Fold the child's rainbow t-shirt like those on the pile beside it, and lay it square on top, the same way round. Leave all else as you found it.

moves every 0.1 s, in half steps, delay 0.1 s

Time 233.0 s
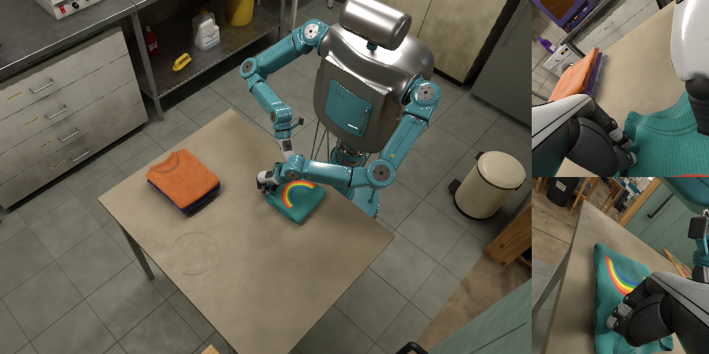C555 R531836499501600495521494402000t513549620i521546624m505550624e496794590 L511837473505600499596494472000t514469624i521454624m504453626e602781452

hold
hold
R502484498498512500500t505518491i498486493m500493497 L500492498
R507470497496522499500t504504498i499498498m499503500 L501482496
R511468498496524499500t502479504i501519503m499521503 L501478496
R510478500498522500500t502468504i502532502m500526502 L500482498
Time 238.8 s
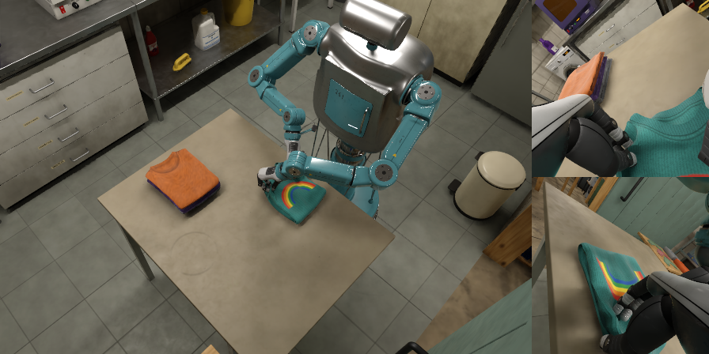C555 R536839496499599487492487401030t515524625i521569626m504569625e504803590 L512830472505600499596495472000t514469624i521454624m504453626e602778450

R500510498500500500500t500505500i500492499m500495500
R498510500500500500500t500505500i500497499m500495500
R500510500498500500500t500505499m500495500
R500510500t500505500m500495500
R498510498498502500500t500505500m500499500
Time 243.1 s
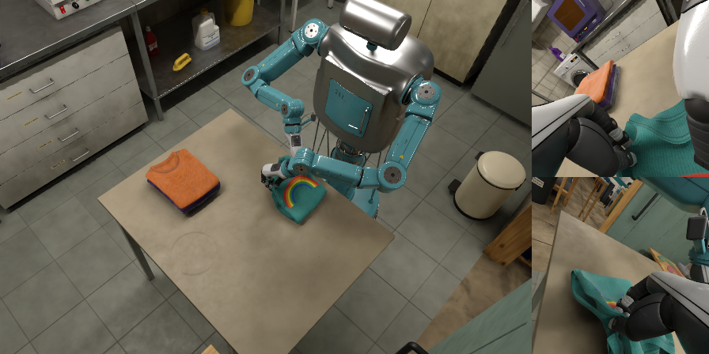C555 R538821491501600493509493401000t516547623i521563625m505562624e498795578 L514821469500600500596500471000t514469624i521454624m504453626e607776445

hold
hold
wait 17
R498510502494502501500 L497508503
R495520505488504499500 L495518505500500498500
R494528511486504499500 L492526508
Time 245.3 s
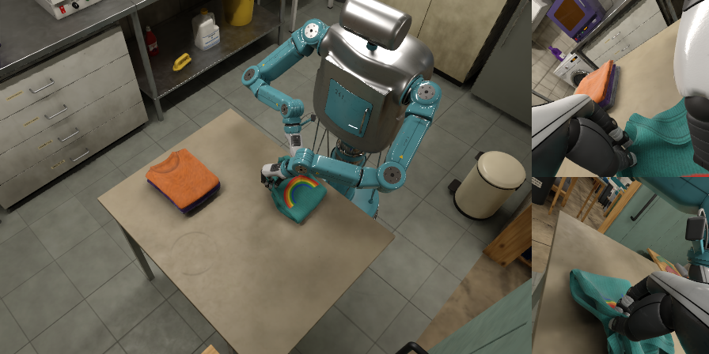C555 R538823492501599488508488401000t516547623i521563625m505562624e499796582 L514823469501600500596499471000t514469624i521454624m504453626e606777446

R494530511482504500500 L490528508498500498500
R494534511480506500500 L490532510499500496500
R494538511480506500500 L490534510499500496500
R494538509480506500500 L490534508
R494536507482504500500 L492532507498500498500
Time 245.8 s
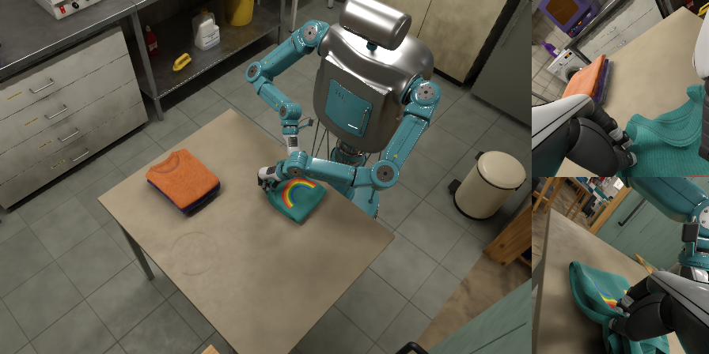C555 R536832494500596471503471404000t516547623i521563625m505562624e503802596 L511831472504600499596496471000t514469624i521454624m504453626e602780450

R496530507484504499500 L493528503
R499526506486504499500 L493522503498500498500
R500516502 L498514502
R500506500
hold
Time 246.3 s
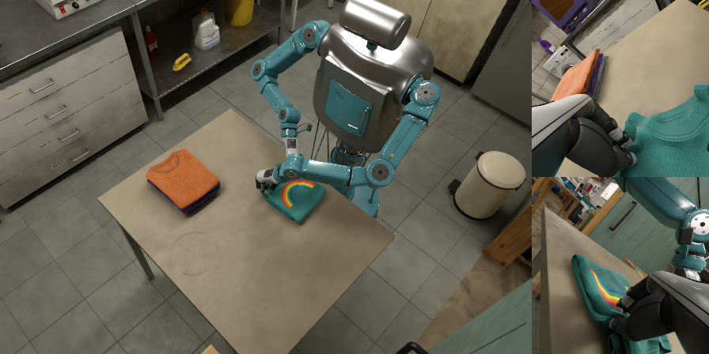C555 R535837494500593462501462407000t516547623i521563625m505562624e507805602 L510836472505600498596494471000t514469624i521454624m504453626e601781452

hold
L498498500502498500500
L497496497502496500500t504473490i498513494m501505496
L497494497502492500500t502492497i500492501m500490499
L498492500500490500500t501512500i500472502m500474500
L500492500500488500500t501518500i500468500m501474500e501492494
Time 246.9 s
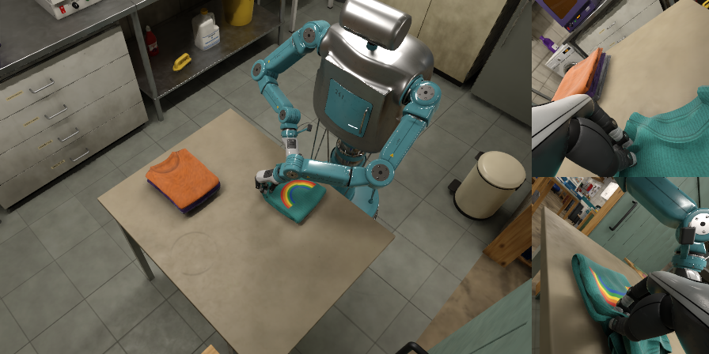C555 R535837494500593463501463407000t516547623i521563625m505562624e507805602 L510835472505600500597495475004t515467624i521450625m504447625e601781452

L498492498500484500500t500521501i500472498
L498490498500480498500t500511500i500487498m501489499
L499490496498478498500t500503500i500497500m500494500
L499488496498476498500
L499488496500474498500
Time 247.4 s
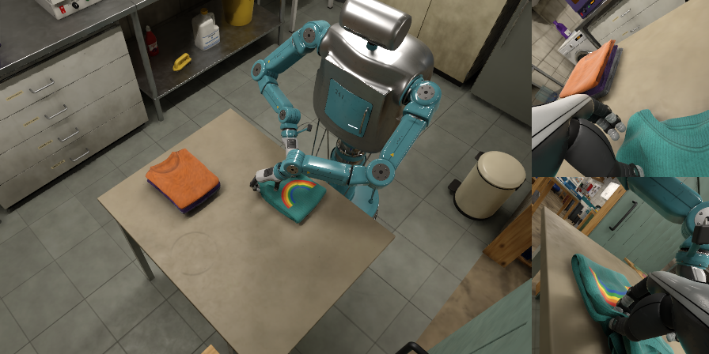C555 R535837494500593463501463407000t516547623i521563625m505562624e507805602 L510832472506600500599494492051t515486624i521420625m504421625e601780451

L499488494500474498500
L499490494500476498500
L500494492498478498500
L502496492498482498500
L501498496
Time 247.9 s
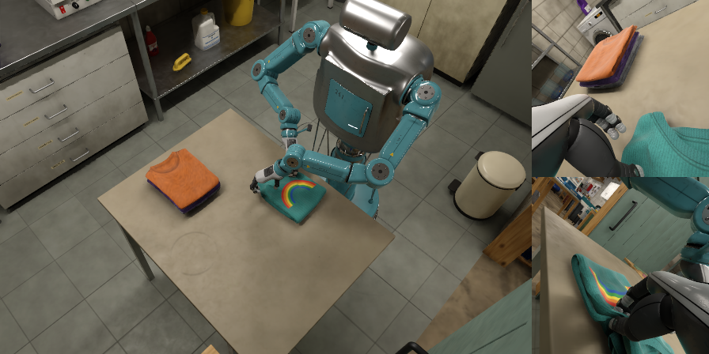C555 R535837494500593463501463407000t516547623i521563625m505562624e507805602 L510830470508600502599492514050t515486624i521421625m504421625e600779452

hold
L500500500500500500500
hold
L500500500
L500504500500498500500t500502500i500497500m500497500
L500512498
L503520497500498500500i500498500m500498500
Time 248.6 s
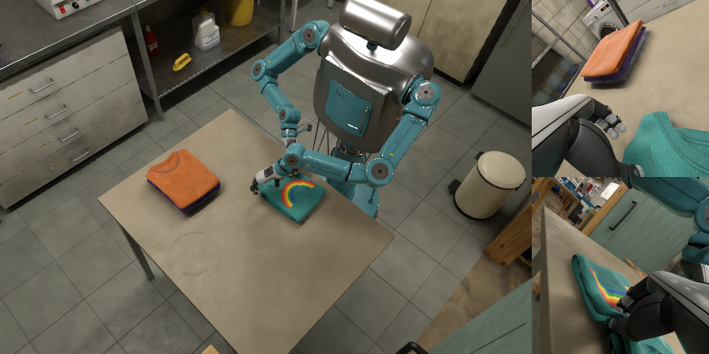C555 R535837494500593463501463407000t516547623i521563625m505562624e507805602 L510831469508600502598491517053t515487624i521419625m504419625e600780452

L503524495500496502500
L505524495
L505522495500496500500
L503516497
L502508498
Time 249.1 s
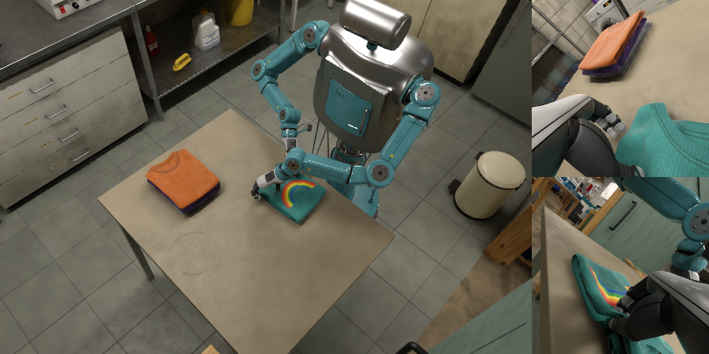C555 R535837494500593463501463407000t516547623i521563625m505562624e507805602 L511836468508600502598492520054t515488624i521418625m504418625e601783453

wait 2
Lt500501500
L500502500
L500504500
L500508500
L500510500
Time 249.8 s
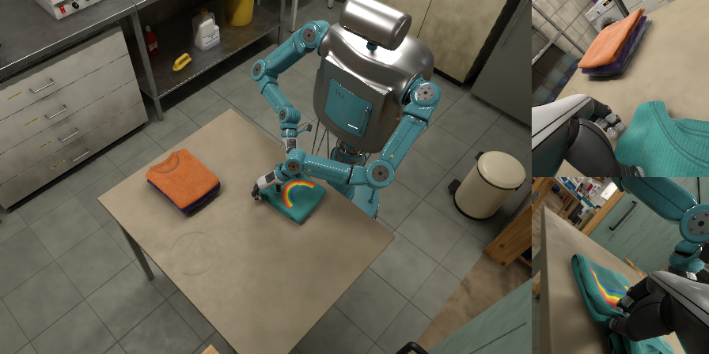C555 R535837494500593463501463407000t516547623i521563625m505562624e507805602 L511837468508600502598492520055t515488624i521418625m504418625e601783453

L502510500t499501500
L502510500
L502510500
hold
L502510498
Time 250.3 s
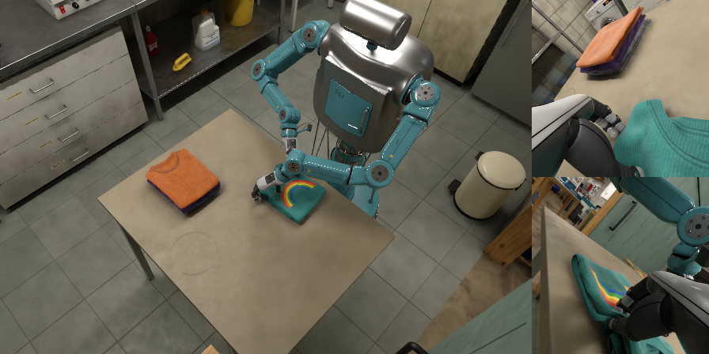C555 R535837494500593463501463407000t516547623i521563625m505562624e507805602 L511838468508600502598492520055t515488624i521418625m504418625e601784453

hold
L502510498t500501500
hold
hold
Lt501501500
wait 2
L502510498t500495500i500505500m500505500
L504512499499500496500
L506510499499500494500i500505500m500505500
L506510499t500495501i500505500m500505500
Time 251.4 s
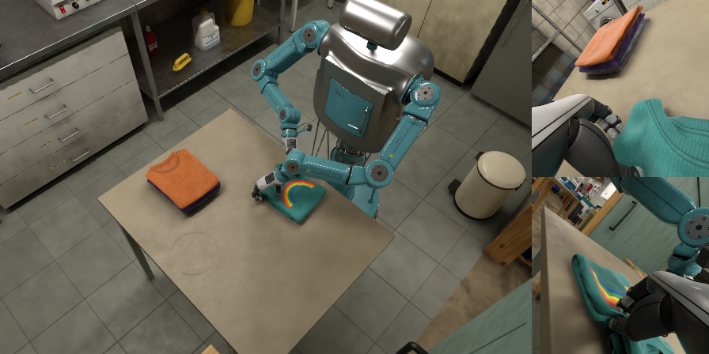C555 R536837494500593463501463407000t516547623i521563625m505562624e507805602 L511838469510599502597489520049t515486624i521423625m504422625e600783454

L506508499i500505500m500505500
L506508499500500498500t501496500i500505500m500505500
L507510497t501495500i500505500m500505500
L506510499500500498500t501495500i500505500m500505500
L508510500500500498500i500505500m500505500
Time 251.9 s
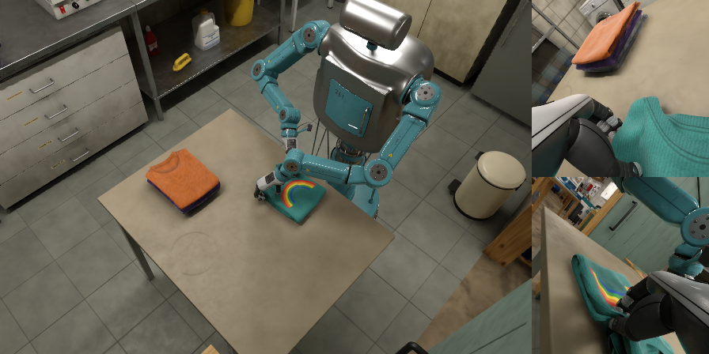C555 R535837494500593463501463407000t516547623i521563625m505562624e507805602 L512838469513599502597487520037t515482624i521430626m504430625e600783454

L506510499500500498500t500495500i500506500m500505500
L506510499500500498500t500495500i500506500m500505500
L506508499500500498500t500495500i500506500m500505500
L506508499501500496500t500495500i500506500m500505500
L506510499t500495500i500506500m500505500
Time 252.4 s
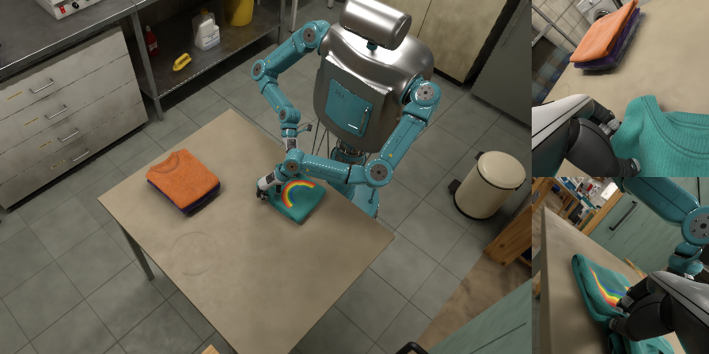C555 R536837494500593463501463407000t516547623i521563625m505562624e507805602 L514838469515599503597484520024t515476624i521438626m504437625e600783454

L506510499501500496500t500495500i500506500m500505500
L508510500t500494500i500507500m500505500
L506508499501500496500t500494500i500507500m500506500
L506508499501498496500t500494500i500508499m500506500
L506510499501498496500t500493500i500508498m500506500
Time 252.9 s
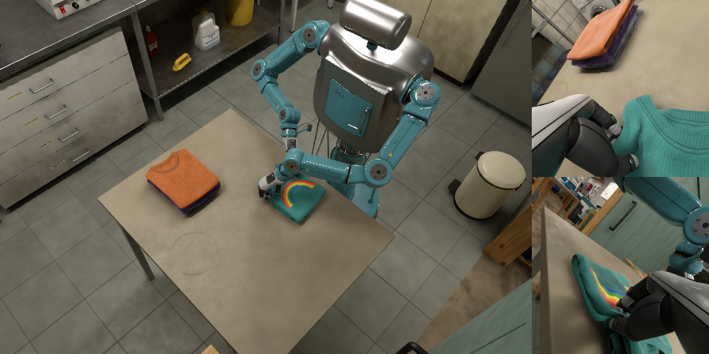C555 R536837494500593463501463407000t516547623i521563625m505562624e507805602 L515838469519598504596481520011t515472625i521446627m504445626e600782454

L506510499t500497499m500506499
L504508499500500498500t500498499m500507499
Lt501484496i499510496m500505497
Lt502473491i498517492m500507495
L504508499t504464485i497522489m501509493
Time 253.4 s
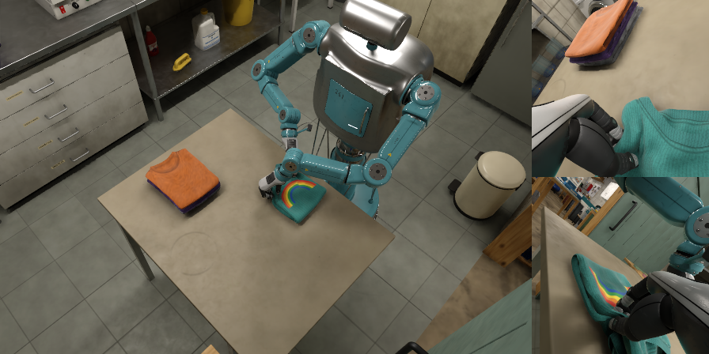C555 R535837494500593463501463407000t516547623i521563625m505562624e507805602 L515838469520598504596479520004t515470625i522451625m504450626e599782454

hold
L502510498t504467486
Lm499510495
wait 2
Lt504466486
hold
Li497522489
R498496500 L502504498500502500500m498511494
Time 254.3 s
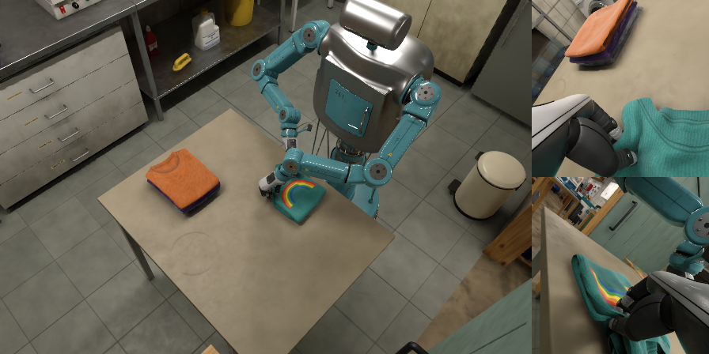C555 R536837494500593463501463407000t516547623i521563625m505562624e507805602 L515838469520598504596479520002t515468625i521451625m507450625e599782454

R498486498502498500500 L502494498
R499474496504496501500e475482482 L502482498500504502500t504465485
R501466496506494499500e470476477 L503470497499504504500m501512494
R503462497508492500500 L503462495499504504500
R506458493508492500500 L503458495499504504500
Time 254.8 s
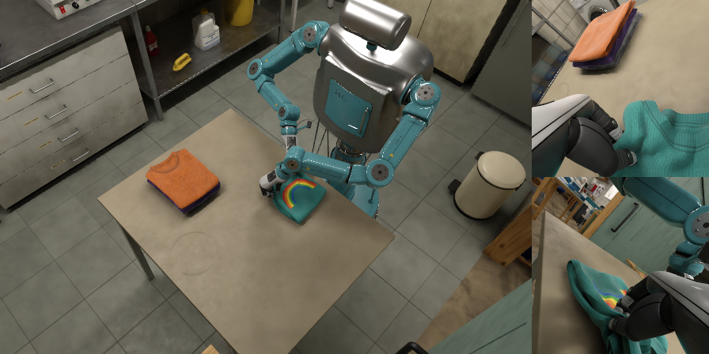C555 R536831494501594466505466406000t516547623i521563625m505562624e502801598 L516833469519598503597481517002t515468625i522452625m506450626e601780452

R508458492508492502500 L504456493499506504500
R509456488508492502500 L506456489500506502500
R511456486508492500500 L510456490500506502500
R512458484508492500500 L512458490499506504500
R512462484508492500500 L515460489
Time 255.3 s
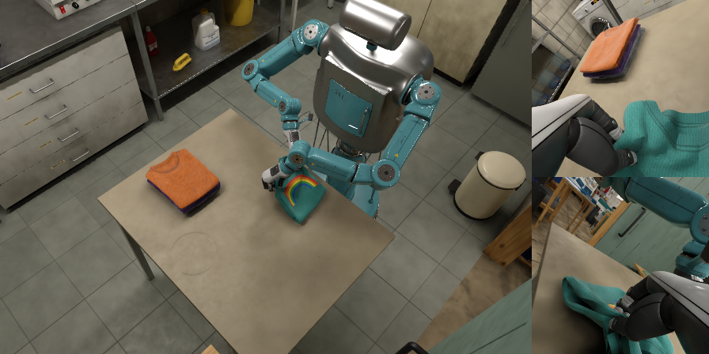C555 R538819491503596473512473404000t516547623i521563625m505562624e497796588 L518821466516599502598484512002t515468625i522452625m507450626e604776447

R514466485508492500500 L515466487500504502500
R513472486508494502500 L513472486500504502500
R513476488506494501500 L511476488500504502500
R510484492 L506482489
R503492495 L503492495500502500500
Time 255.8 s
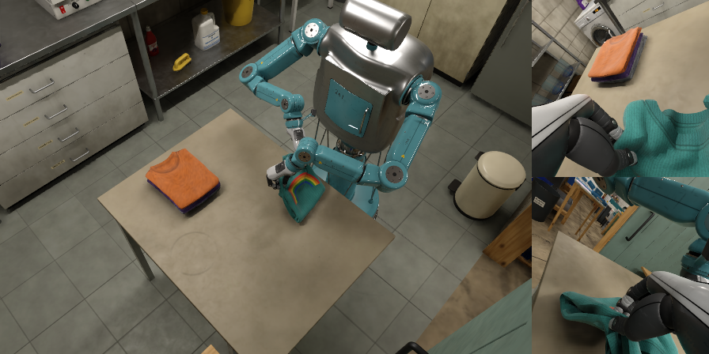C555 R541812488503598479517479404000t516547623i521563625m505562624e496792578 L521814463514599501599486510002t516468625i522452625m507450626e607773444

R500498498
hold
hold
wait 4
R505488495500498500500 L503488495500498500500
R508476492500496500500 L506476489500496500500
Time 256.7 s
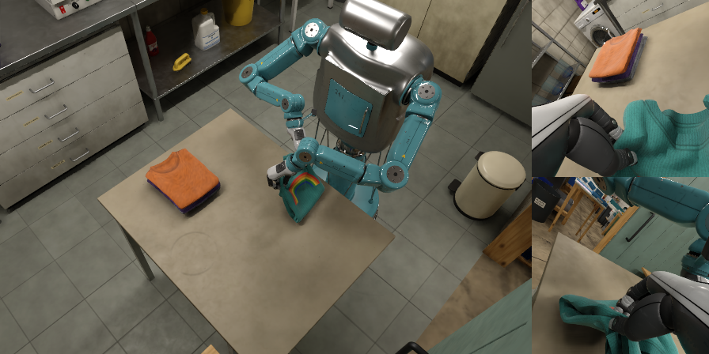C555 R542811487503598479517479404000t516547623i521563625m505562624e496792577 L521813463514599501599486510002t516468625i522452625m507450626e607773444

R511470486500496500500 L511466486500496500500
R512470484500496500500 L514464483500494500500
R512464480500496500500 L515462479500494500500e514476485
R513460476500496500500 L516462475500494500500
R517458471498494498500 L517460471500492500500
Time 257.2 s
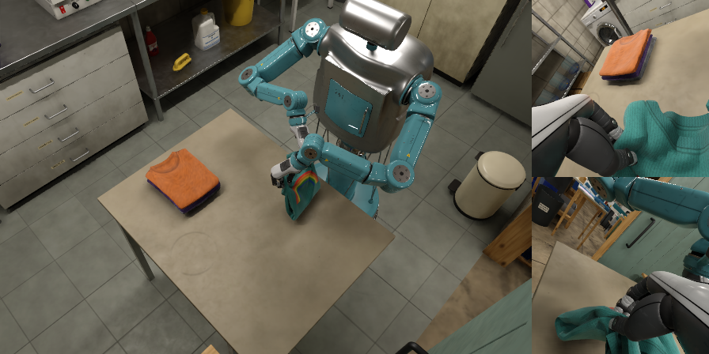C555 R545802482504598479521479405000t516547623i520563625m505562624e495788568 L525804458514599502598486515002t516468625i522452625m507450626e610768440

R515458468498494498500 L518460465500492500500
R514460464498494500500 L517460459500492500500
R513460460498494500500 L516464454500492500500
R511462457498494500500 L516466452500492500500
R510464455498494500500 L517466450500492500500
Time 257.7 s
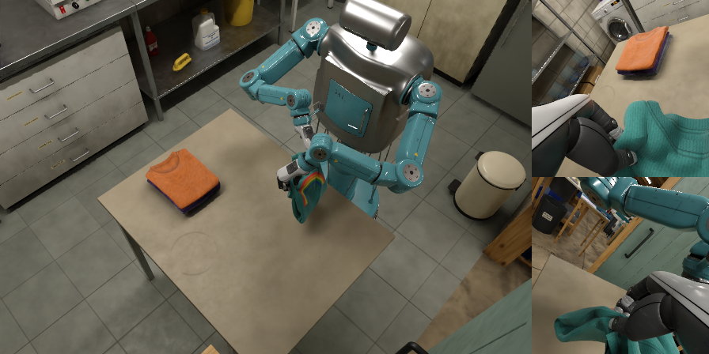C555 R548792473506597478526477406000t516547623i520563625m505562624e497782557 L529794447513599503597486522002t515468625i522452625m507450626e615763437

R508468453498494500500 L514470446500490500500
R505472450498492500500 L510476443500490500500
R503476447498492500500 L508480442500492500500
R502478445498494500500 L506482442500492502500
R499482447498494500500 L506486442500492502500
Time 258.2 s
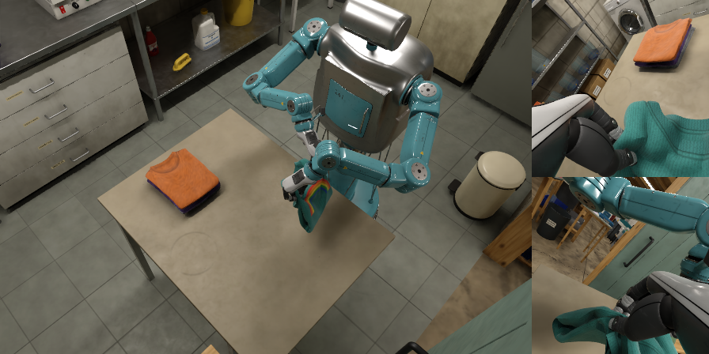C555 R550785459508597478532476408000t516547623i520563625m505561624e502775546 L532787432512599504595487530002t515468625i522452625m507450626e618759436

R495486448498494500500 L504488444500492500500
R493490449498496500500 L503490447498492500500
R494492454498496500500 L501494449498492502500
R495494458498496500500 L502496453500494502500
R492498459498496500500 L501496457500494500500
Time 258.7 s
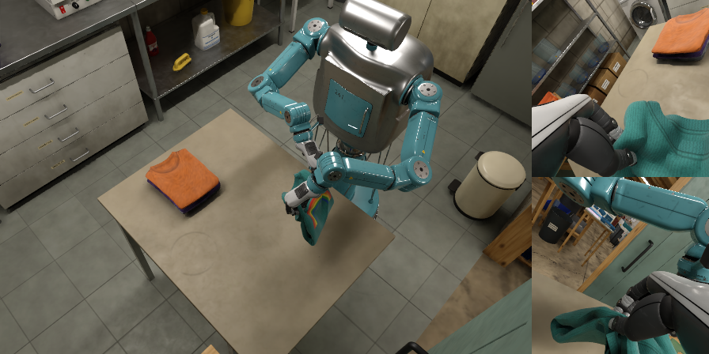C555 R548782446510597477536475410000t516547623i520563625m505561624e507770538 L533785418511599505592487536002t515468625i522452625m507450626e617757435

R490500463498496500500 L497496465498494500500
R492500472 L496498471
R495500485 L498500481
R499500494
hold
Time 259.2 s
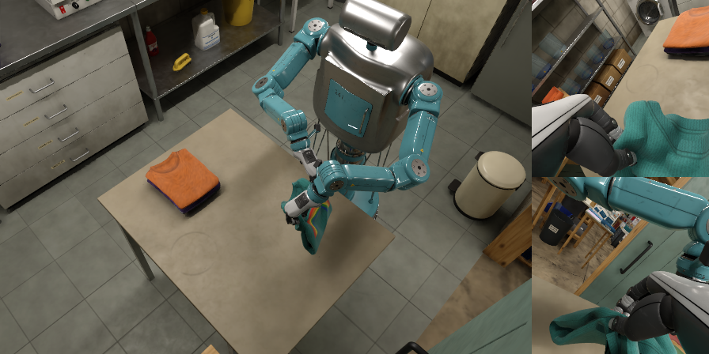C555 R547782440510597477538475411000t516547623i520563625m505561624e510768535 L532785412512599505591487539002t515468625i522452625m507450626e615755436

hold
L500500500500498500500
hold
hold
hold
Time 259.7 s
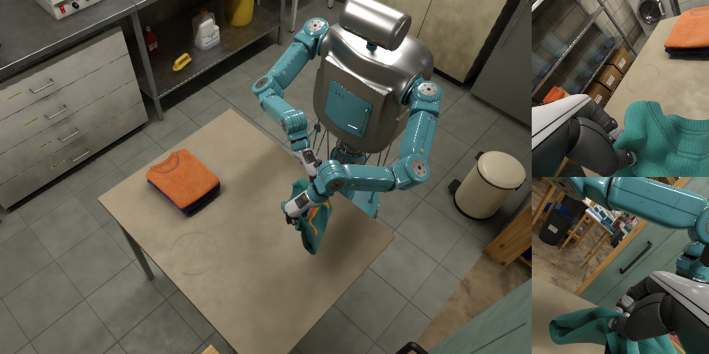C555 R547782440510597477538474411000t516547623i520563625m505561624e510768535 L532785412511599505591488540002t515468625i522452625m507450626e615755436

hold
hold
B504495495
B512487485
B522477474
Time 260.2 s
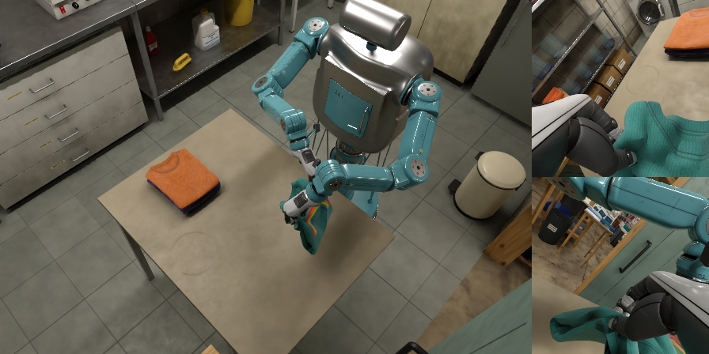C555 R542782441509597476536475410000t516547623i520563625m505561624e506768537 L527785413511599505592488538002t515468625i522452625m507450626e610755436

B530468464
B535460457
B539456452
B541454449
R498500502500498500500 B540455450
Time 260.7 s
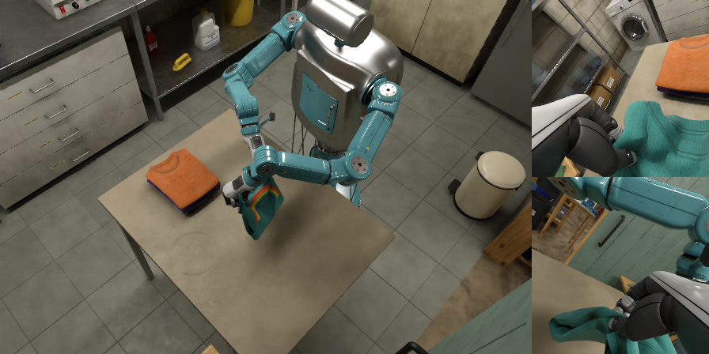C555 R493782457506597475521474406000t516547623i521563625m505561624e474768557 L474785432512599503597488522002t515468625i522452625m507450626e560755441

R500500500 B537458453
B532463459
B526471467
B518480478
B509490489
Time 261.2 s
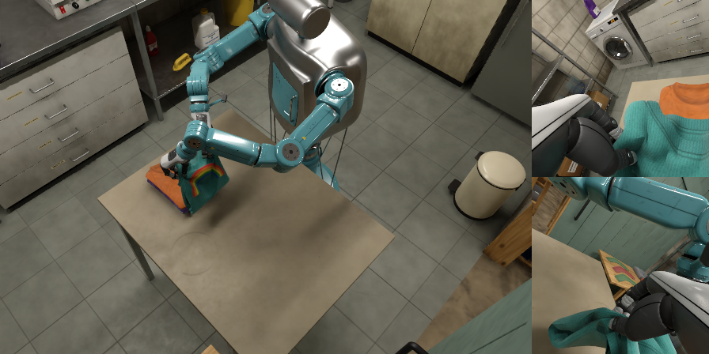C555 R454782477503597474508474404000t516547623i521563625m505562624e450768579 L432785455513599501599487508002t516468625i522452625m507450626e519755451

hold
hold
hold
L498502502502502500500
hold
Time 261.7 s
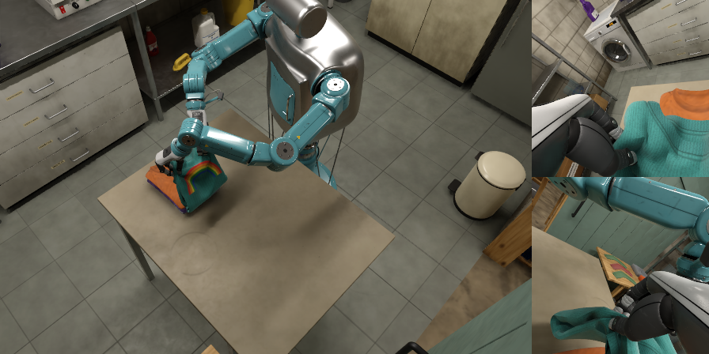C555 R454782478502597475507475404000t516547623i521563625m505562624e450768579 L431785456512599501599488507002t516468625i522452625m507450626e518755452

L502500500500500500500
hold
L500500500
hold
hold
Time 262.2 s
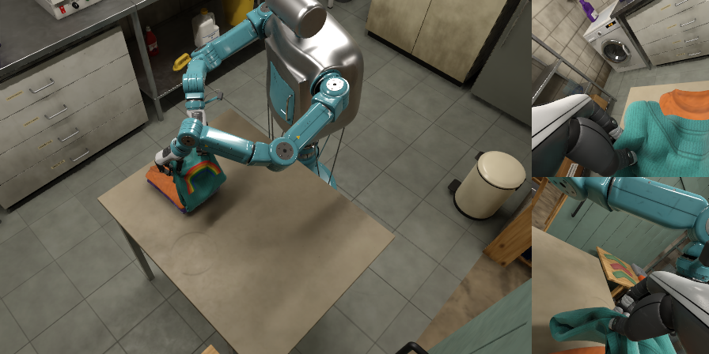C555 R454782478502597475507475404000t516547623i521563625m505562624e450768579 L431785456512599501599488507002t516468625i522452625m507450626e518755452

hold
L500500500
hold
hold
hold
